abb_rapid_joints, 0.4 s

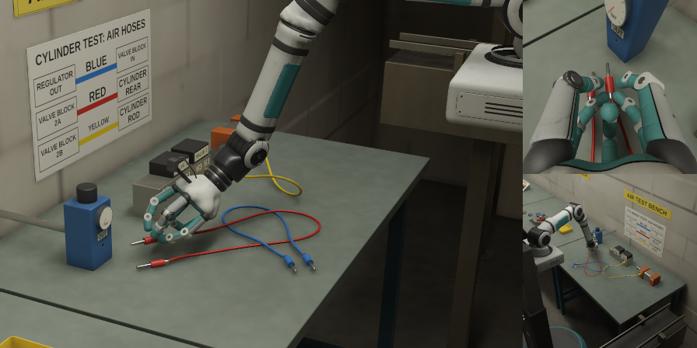R joints -17 76 84 -47 -34 163, 692 300 48, 50 58 -65, 10 -78 -62, 24, tips 0 -28 146, 27 -9 147, 9 7 147, 12 -17 93, -7 -4 144. Torso joints 912. Base. Camera -55 1714 826, 33 -87 -37, -93 -37 3
MoveAbsJ [-16.8,75.8,84.0,-46.9,-34.2,163.2], vmax, fine, tool0;
g_MoveTo 24.4;
Set_thumb [0.0,-28.0,146.2];
Set_index [27.1,-8.9,146.9];
Set_middle [9.5,6.8,146.6];
Set_ring [12.2,-17.0,93.3];
Set_little [-7.1,-4.1,144.0];
Set_torso [911.5];
Set_base [0.0,0.0,0.0];

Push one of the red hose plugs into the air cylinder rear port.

MoveAbsJ [-17.1,67.5,94.3,-37.5,-32.5,153.1], vmax, fine, tool0;
g_MoveTo 9.1;
Set_thumb [0.0,-28.1,146.3];
Set_index [27.3,-8.8,146.8];
Set_middle [-3.4,-3.4,136.9];
Set_ring [12.2,-16.9,93.2];
Set_little [7.8,3.9,132.2];
